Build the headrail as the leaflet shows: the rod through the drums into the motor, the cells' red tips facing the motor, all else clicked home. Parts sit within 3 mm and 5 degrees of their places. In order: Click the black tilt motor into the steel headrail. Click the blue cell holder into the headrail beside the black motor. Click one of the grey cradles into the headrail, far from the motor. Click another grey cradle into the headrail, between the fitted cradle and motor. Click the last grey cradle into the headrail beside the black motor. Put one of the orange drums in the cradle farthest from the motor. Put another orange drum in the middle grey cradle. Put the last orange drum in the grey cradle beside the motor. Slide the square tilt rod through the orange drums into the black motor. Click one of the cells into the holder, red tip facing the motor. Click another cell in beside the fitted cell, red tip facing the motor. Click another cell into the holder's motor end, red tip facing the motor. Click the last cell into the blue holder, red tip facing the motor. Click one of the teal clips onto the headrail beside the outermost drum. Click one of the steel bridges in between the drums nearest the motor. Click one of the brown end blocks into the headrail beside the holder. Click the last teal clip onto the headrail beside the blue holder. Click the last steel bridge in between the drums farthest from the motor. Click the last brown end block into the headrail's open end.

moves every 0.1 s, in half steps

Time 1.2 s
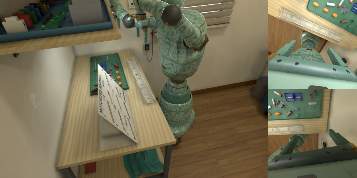C537 R459605618500600501463500593110e489580558 L510601523500600500463500593110e544549459

hold
R502498501 L516510474
L538528433
R502498497 L550538405
L555540398
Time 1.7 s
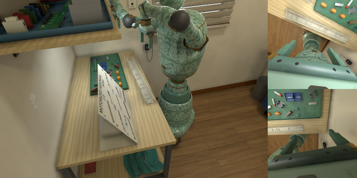C537 R459605618500600501463500593110e489580558 L518608507500600500463500593110e551553447

L554540400
L553540402e578552419
L554540400e584562424
L555540398
L555540398
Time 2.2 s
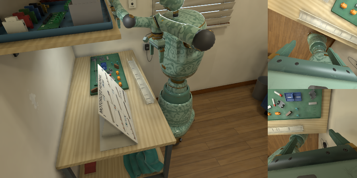C537 R459605618501600501463500593110e489580558 L532619480499600501463499593110e574568425

L554540400
L554540400
L554540400
L554540400
L554540400
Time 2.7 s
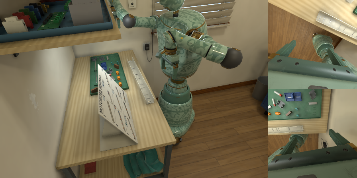C537 R459605618501600501463500593110e489580558 L546630453499600501463499593110e606589417

L550536412
L539528429
L523516455
L511506480
hold
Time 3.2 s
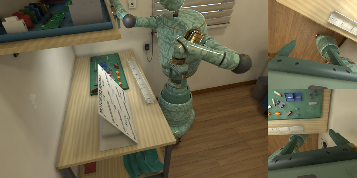C537 R459605618500600501463500593110e490580558 L553635440500600500463500593110e621599421

hold
L500500500
hold
B500502500
B501507500
B501514500
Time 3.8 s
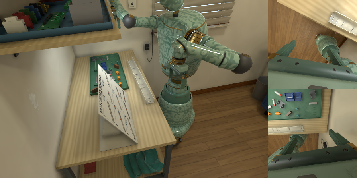C537 R460605617500600500463500593110e490580557 L554635439500600500463500593110e622598419

B501521500
B502527499
B503533499
B503539499
B503544499
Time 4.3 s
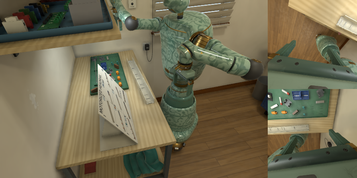C537 R465605602500600500463500593110e495580542 L558635424500600500463500593110e626598404

B503549500
B504552500
B504555499
B504557499
B504558499
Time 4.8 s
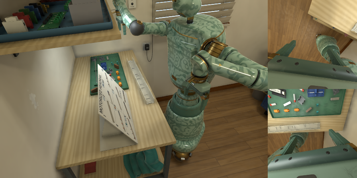C537 R474605575500600501463500593110e504580514 L567635396500600500463500593110e635598376

B504558499
B504558499
B504556499
B504554499
R500500503 B504550499
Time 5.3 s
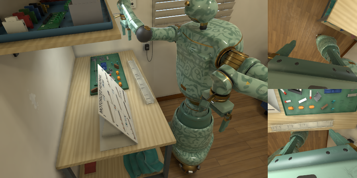C537 R484605545500600501464499593110e513580485 L576635366500600500464500593110e644598347

B504546500
B503541500
B502536499
B502531499
B502524500
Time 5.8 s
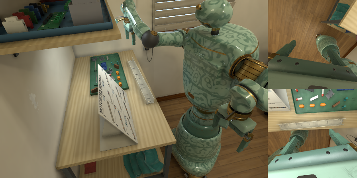C537 R491605525500600501464499593110e520580465 L583635345500600500464500593110e650598326

B501517500
B501510500
hold
hold
hold
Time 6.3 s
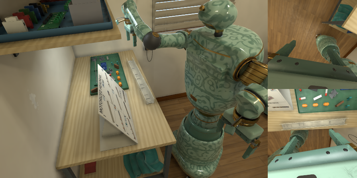C537 R492605520500600501464500593110e521580460 L584635341500600500464500593110e651598321

hold
R502498501502500501500
R501496506504500501500
R501494511506500502500
R502492514508500503500
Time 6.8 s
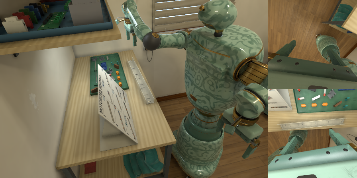C537 R492604521499600503464497593110e521581460 L584635341500600500464500593110e651598321

R502492517510500503500
R501490518513500503500
R501486521515500504500
R503482522519500505500e492526504
R504478524521498506500e489530507
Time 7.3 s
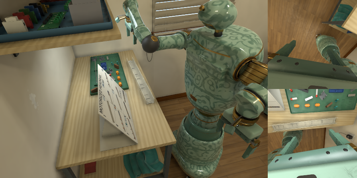C537 R492601527496599517464483592110e519586461 L584635341500600500464500593110e651598321

R504476524523496506500
R503474522526496506500
R503470522529496505500
R502466520532496505500e491540508
R503462515535494505500e491546508
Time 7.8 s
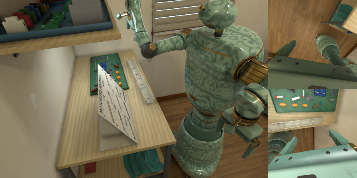C537 R493593532490591541462458583110e517595462 L584635341500600500464500593110e651598321

R503458510537492504500e494546508
R500454503542490502500e495548509
R499452494544488502500e498552509
R498452486546488501500e500556510
R497450475548486500500e503558512
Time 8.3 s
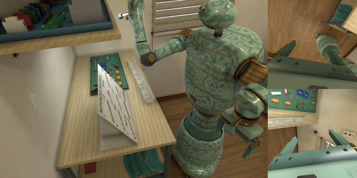C537 R493580532483567572456429555110e516609464 L584635341500600500464500593110e651599321

R494450462551482500500e504562514
R493454451554480497500e509564515
R491460437556478494500e513568516
R491466421559476493500e516570518
R494474408561474495500e518572522
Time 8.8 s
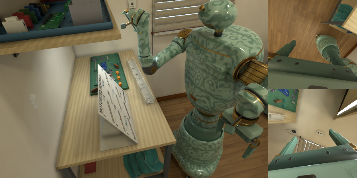C537 R490568515467524592447415503110e519627468 L584635341500600500464500593110e651598321

R494482398562474499500e518572532
R497490398563476504500e514570550
R499492412563482517500e502562578
R499490443555490534500e485544606
R499488482541494545500e474520622
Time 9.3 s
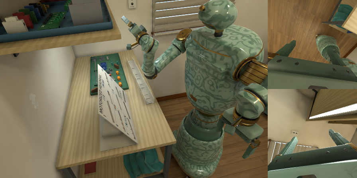C537 R490565490453466582460426446110e521643485 L584635341500600500464500593110e651598321

R498482509533494552500e471500630
R497478520530494552500
R499478520533492549500
R510476510541492548500e492466629
R533476481560498553500e503462625
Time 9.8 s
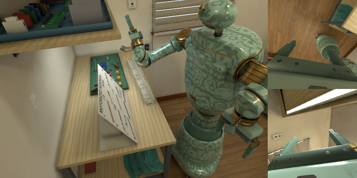C537 R490560493474424559498439421110e515639521 L584635341500600500464500593110e651599321

R566488420589508558500e511460614
R585520361608520558500e515464586
R584568324611530553500e515474558
R570616316609534549500e512482540
R549654329603536547500e508486532
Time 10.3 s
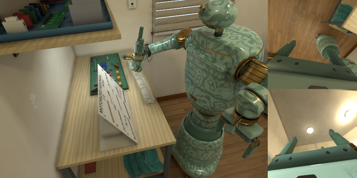C537 R508574456519407469490530405110e519632541 L584635341500600500464500593110e651598321

R525674353599536543500e506486525
R499676379591534534500e502484520
R479660404581532521500e498484509
R466632424571532510500e494486501
R460600435560530499500
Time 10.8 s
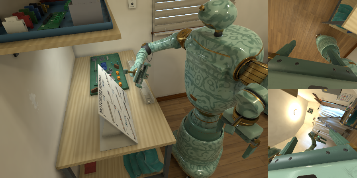C537 R506618426515464408457581461110e519629545 L584635341500600500464500593110e651598321

R459568442551528487500
R467544448544524476500
R480530451539520470500
R495524455537516466500
R508522461539512464500e475478464
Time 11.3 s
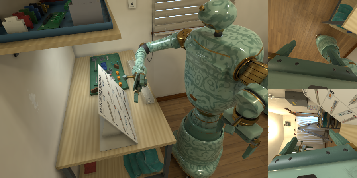C537 R497632413491504400476597506110e514625538 L584635341500600500464500593110e651598321

R525526469540508466500e477478464
R537532479543504468500e479480465
R547534489545502472500e480478464
R553536501546500475500e481476467
R557536512546496481500e484476469
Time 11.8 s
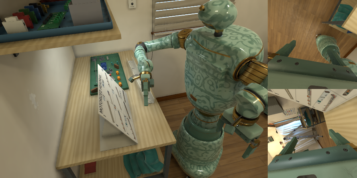C537 R507640408494544410507590544110e509620529 L584635341500600500464500593110e651598321

R559534522547494483500e485476468
R560530530546494488500e487474469
R560528537545492492500e488474470
R553524542545490495500e488474470
R548518549542488498500e490476471
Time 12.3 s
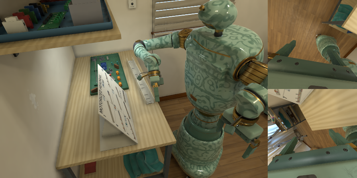C537 R524648417506577436512563577110e505613521 L584635341500600500464500593110e651598321

R541514551540486501500e491478473
R536510551539486503500e493476474
R531508551536486506500e494476475
R527504550532486508500e496480476
R521500547529486508500e495480478
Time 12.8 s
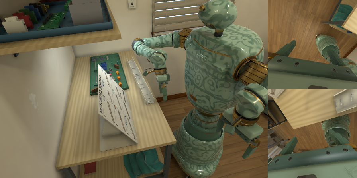C537 R533651431509594467501533594110e504608515 L584635341500600500464500593110e651598321

R515498545528488507500e496480479
R512496540525488507500e497482482
R508494535521488509500e498484483
R505494532518488509500e498486486
R503494528517490508500e498488486
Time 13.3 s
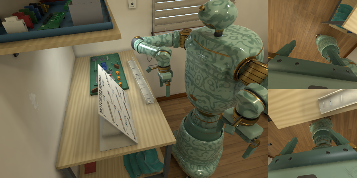C537 R537650441505599489488512599110e503603511 L584635341500600500464500593110e651598321

R503494522513492506500e499490489
R501494518511492506500e499490492
R500496516509494505500e500492490
R501498511508494503500e500494490
R499498507505496504500e501496493
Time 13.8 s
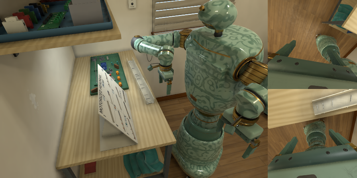C537 R537649446501600499481501598110e503601509 L584635341500600500464500593110e651599321

R499498504
hold
hold
hold
B503500500
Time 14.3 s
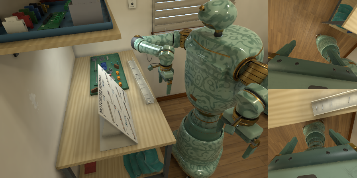C537 R537648446500600500480500598110e503601509 L584635341500600500464500593110e651598321

B508499500
B514497499
B519496499
B521496500
B521496500
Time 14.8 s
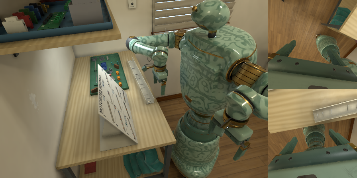C537 R528649445500600500480500598110e495601507 L574635339500600500464500593110e643598320

B518497499
R502498501 B513498499
hold
hold
hold
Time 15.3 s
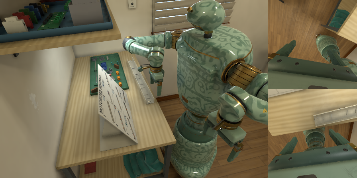C537 R524648444500600500481500598110e489601506 L570635338500600500464500593110e637598318

hold
hold
R502496501e500470503 L502494501
R503482502e508408506 L504480501e504476501
R503464502e519366508 L503464500499500502500e506454502
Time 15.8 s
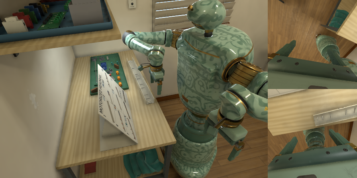C537 R524646444499600500481500598110e490592507 L570632338500600500464500593110e638596318

R503452502500500500500e526360506 L503454500e506444502
R500452503e529374502 L502452501e502446501
R499460502e528392500 L500458500e500452500
R499472502501500498500e525414494 L498470499e497464500
Re519442492 Le497480500
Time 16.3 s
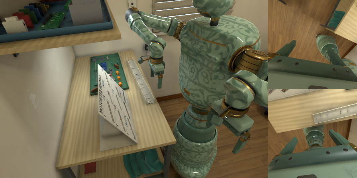C537 R524635444500600500481500598110e497559507 L570622338500600499464500593110e638583319

L500498500500500500500
hold
hold
hold
R482508545500518500487
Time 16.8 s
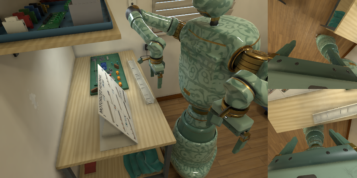C537 R523635445500600500482500598109e498556507 L570622338500600499464500593110e638583319

R465520589500538500473
R459524606500544500500
R459524606500544500487
R461524604502544501500
R462524603502544501487
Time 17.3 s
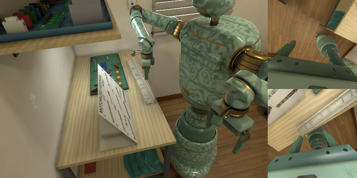C537 R512643474500600499523500597058e503562538 L570622338499600500464500593110e638583319

R459524603502544501500e555552620
R456524603502544501487e564568615
R451526599502546501500e570572599
R442528595502548501494
R425528575502550501500
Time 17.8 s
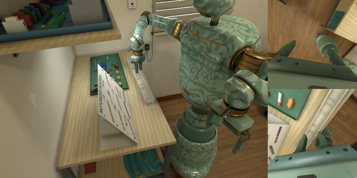C537 R499650501500600499562500579038e521578566 L570622338499600499464500593110e638583319

R406528553502550501500
R394530530502548501500
R388528513502546501500
R385526503502544501500
R386524499502544501500
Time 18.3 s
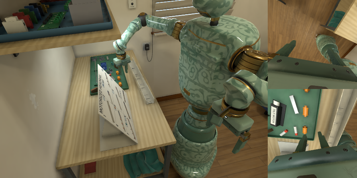C537 R470658508501600500589499545038e515579560 L570622338500600499464500593110e638583319

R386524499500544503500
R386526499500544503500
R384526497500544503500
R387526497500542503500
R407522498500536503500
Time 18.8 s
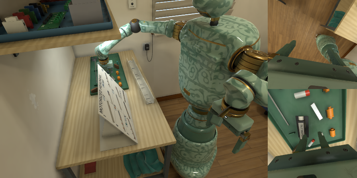C537 R440665508501600500600499506038e501583540 L570622338500600499464500593110e638583319

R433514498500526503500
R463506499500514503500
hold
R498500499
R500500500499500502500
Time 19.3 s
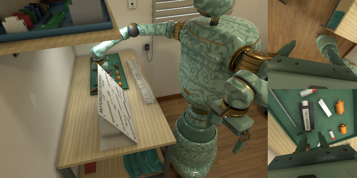C537 R434666508500600500600500497038e497587531 L570622338500600499464500593110e638583319

hold
R499500504500502500500
R496496525500508500500e502494504
R492494545500516500500
R492494555500520500500
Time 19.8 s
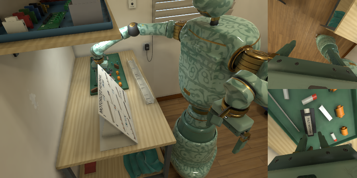C537 R432666515500600500599500489038e497587532 L570622338500600499464500593110e638583319

R494496552500518500500
R497496533500512500500
hold
R500498500
hold
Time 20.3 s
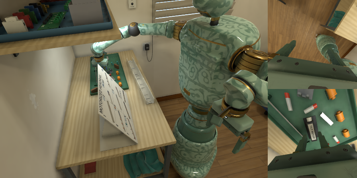C537 R432665520501600500598499481038e498587534 L570622338500600499464500593110e638583319

hold
hold
R502522501
R502544501502502501500
R500548500
R500540500
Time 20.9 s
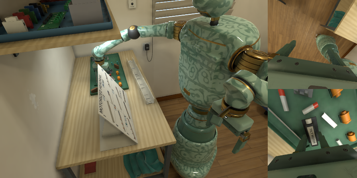C537 R432674521500600501598500481038e498592532 L570622338500600499464500593110e638583319

R501524498
R501510498
hold
hold
R499498502500500500462
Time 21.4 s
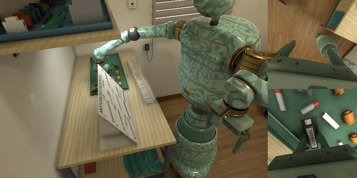C537 R432676520500600501598500481038e498594531 L570622338500600499464500593110e638583319

hold
hold
hold
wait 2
R502462501500498500500
R508428503500490500500
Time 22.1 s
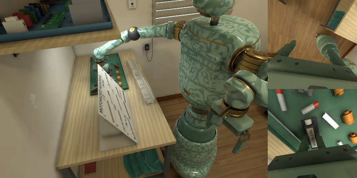C537 R432673521500600501598500481025e498592532 L570622338500600499464500593110e638583319

R523432513500464497500e515452545
R539458521500438497500e520468555
R544480525498426496500e529480556
R546490526499424494500
R548496526499422494500
